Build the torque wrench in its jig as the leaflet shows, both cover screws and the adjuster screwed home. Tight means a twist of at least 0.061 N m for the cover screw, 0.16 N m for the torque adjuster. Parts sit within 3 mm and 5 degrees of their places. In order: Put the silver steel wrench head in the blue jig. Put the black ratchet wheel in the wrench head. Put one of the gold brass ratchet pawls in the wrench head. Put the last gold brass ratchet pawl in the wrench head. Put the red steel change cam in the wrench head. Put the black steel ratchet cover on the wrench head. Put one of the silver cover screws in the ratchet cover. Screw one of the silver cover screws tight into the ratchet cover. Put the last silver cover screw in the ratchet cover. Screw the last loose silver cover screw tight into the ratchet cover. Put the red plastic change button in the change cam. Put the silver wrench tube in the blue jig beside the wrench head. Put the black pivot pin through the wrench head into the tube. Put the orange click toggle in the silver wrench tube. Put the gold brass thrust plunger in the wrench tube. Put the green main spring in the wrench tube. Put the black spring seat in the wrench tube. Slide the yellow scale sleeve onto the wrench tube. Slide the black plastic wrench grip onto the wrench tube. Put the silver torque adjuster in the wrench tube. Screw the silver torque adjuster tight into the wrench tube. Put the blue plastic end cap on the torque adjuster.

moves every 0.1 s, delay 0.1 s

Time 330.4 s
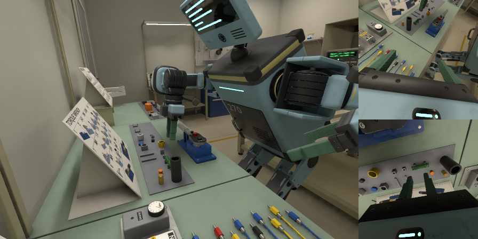C516 R487565411486598488540495409029e472519491 L561544341443558558572500570110e660531340

R492504487500484502500
R492504487500484502500
R491504488500484502500
R492505488500484502500
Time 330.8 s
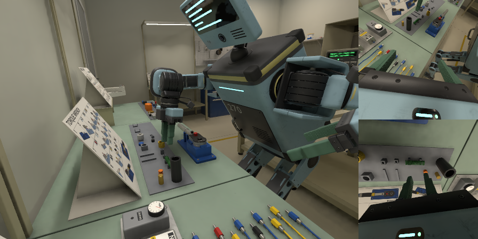C516 R483567405487598485562496421029e472520488 L561544341443558558572500570110e660531340

R494506488500483502500
R495507489500484502500
R494509489500485502500
R495510490500487502500
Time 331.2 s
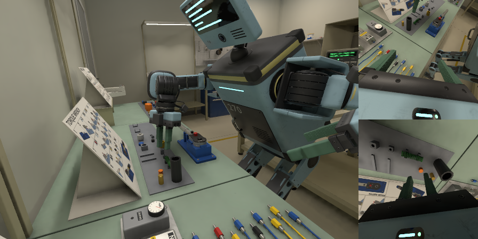C516 R480570400488598482580498439029e473521486 L561544341443558558572500570110e660531340

R496511490500492501500
R496511491
R496512492
R496512493
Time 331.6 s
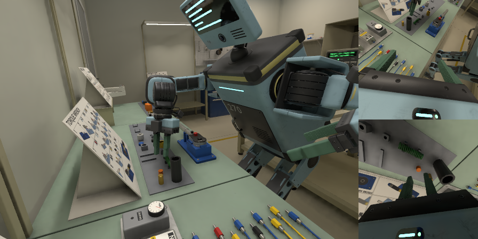C516 R478574395489598481587500450029e474524482 L561544341443558558572500570110e660531340

R496511494
R497509494
R498506496
R499504498
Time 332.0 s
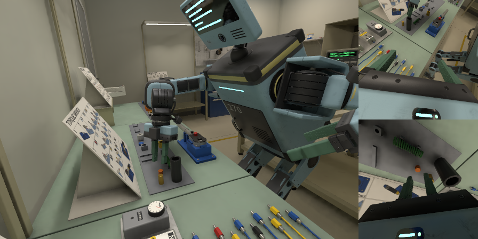C516 R477579392489598481587500450029e475526480 L561544341443558558572500570110e660531340

hold
hold
hold
R500501500
R500503500500500501503
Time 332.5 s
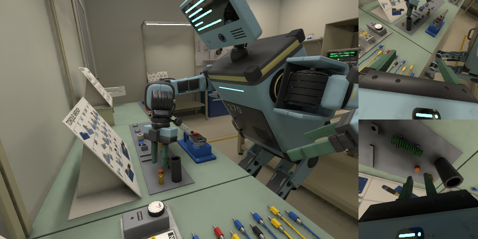C516 R477580392489598481587500450029e475527479 L561544341443558558572500570110e660531340

R500505500
R500507500500500500494
R500508500
R500509499500500500493
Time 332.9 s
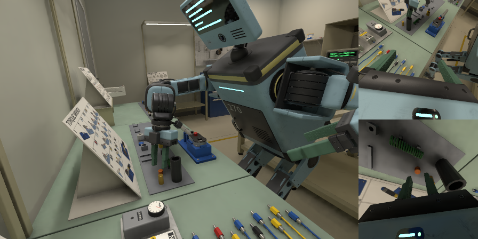C516 R477583392489597481587500450032e475528479 L561544341443558558572500570110e660531340

R500509499
R500509499
R500506500
R500504500
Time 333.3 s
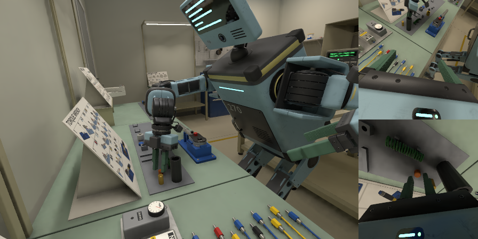C516 R477587391488597481587500450025e476530479 L561544341443558558572500570110e660531340

hold
hold
hold
R500500500499500500496
hold
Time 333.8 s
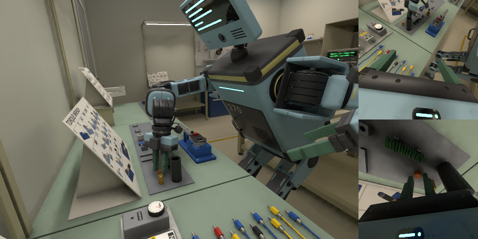C516 R477587391488597481587500450025e476531479 L561544341443558558572500570110e660531340

R499500500
hold
hold
hold
R500500500500500500497
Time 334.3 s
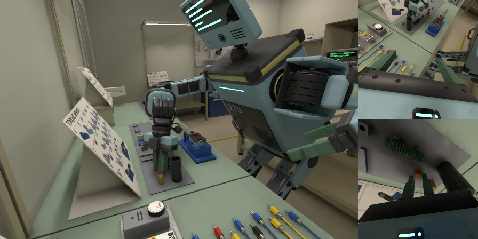C516 R476587391488597480587500450021e476531479 L561544341443558558572500570110e660531340

hold
R500500500500500500497
hold
R500500500500500500497
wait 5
R500498500
R501495500
